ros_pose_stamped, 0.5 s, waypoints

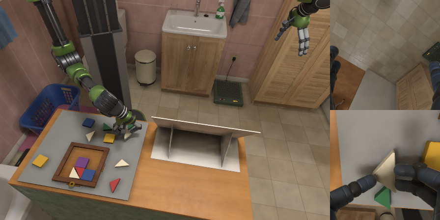R 509 -11 51, -1 -2 -100, -29 -96 3, 22, tips 0 -20 129, 12 20 131, -12 20 131. L 546 752 415, 10 10 -99, -99 0 -10, 126, tips 0 75 145, 12 -74 147, -12 -74 147. Base. Camera 1108 -77 897, -60 26 -75, 36 93 3
right_pose: {position: {x: 0.5094, y: -0.0109, z: 0.0513}, orientation: {x: 0.989, y: -0.146, z: -0.001, w: 0.013}}
right_gripper: {position: 0.0222}
right_thumb: {thumb_x: 0.0000, thumb_y: -0.0196, thumb_z: 0.1289}
right_index: {index_x: 0.0115, index_y: 0.0197, index_z: 0.1307}
right_middle: {middle_x: -0.0115, middle_y: 0.0197, middle_z: 0.1305}
left_pose: {position: {x: 0.5459, y: 0.7523, z: 0.4149}, orientation: {x: -0.706, y: 0.704, z: 0.001, w: 0.073}}
left_gripper: {position: 0.1261}
left_thumb: {thumb_x: 0.0000, thumb_y: 0.0752, thumb_z: 0.1454}
left_index: {index_x: 0.0115, index_y: -0.0741, index_z: 0.1465}
left_middle: {middle_x: -0.0115, middle_y: -0.0741, middle_z: 0.1465}
base: {forward: 0.0000, left: 0.0000, turn_left: 0.000}

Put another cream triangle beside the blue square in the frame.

right_pose: {position: {x: 0.5381, y: -0.0633, z: 0.0630}, orientation: {x: 0.960, y: -0.281, z: -0.003, w: 0.008}}
right_gripper: {position: 0.0076}
right_thumb: {thumb_x: 0.0000, thumb_y: -0.0066, thumb_z: 0.1209}
right_index: {index_x: 0.0115, index_y: 0.0106, index_z: 0.1266}
right_middle: {middle_x: -0.0115, middle_y: 0.0102, middle_z: 0.1260}
left_pose: {position: {x: 0.5459, y: 0.7522, z: 0.4148}, orientation: {x: -0.706, y: 0.705, z: 0.000, w: 0.070}}
base: {forward: 0.0001, left: 0.0000, turn_left: 0.000}
